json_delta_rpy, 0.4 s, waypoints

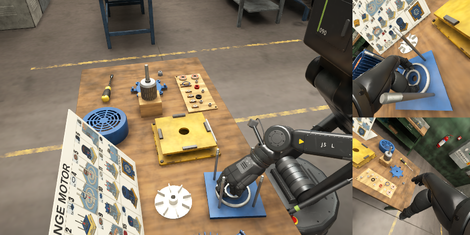R 340 -387 390, 0 0 -100, 100 0 0, 96, tips 15 -12 123, 21 106 124, 4 106 125, -13 107 122, -28 104 102. L 497 297 25, -1 0 -100, -99 -10 1, 46, tips 15 -15 124, 24 -75 125, 7 -77 125, -10 -41 57, -22 -41 52. Base. Camera 753 730 702, -15 -76 -64, -98 20 -1

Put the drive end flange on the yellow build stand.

{"right": {"position": {"x": 1.3, "y": 0.6, "z": -0.2}, "rotation": {"roll": 0.1, "pitch": 0.1, "yaw": 0.0}}, "left": {"position": {"x": 6.4, "y": -7.5, "z": 66.4}, "rotation": {"roll": -0.1, "pitch": -0.1, "yaw": 0.2}, "grip": 0.33, "thumb": {"thumb_x": 3.5, "thumb_y": -40.1, "thumb_z": -13.1}, "index": {"index_x": -2.9, "index_y": 21.8, "index_z": -4.9}, "middle": {"middle_x": -0.5, "middle_y": 18.9, "middle_z": -6.1}, "ring": {"ring_x": -1.0, "ring_y": -0.9, "ring_z": -0.6}, "little": {"little_x": -0.3, "little_y": -0.7, "little_z": -1.5}}, "base": {"forward": 0.0, "left": -0.1, "turn_left": 0.0}}
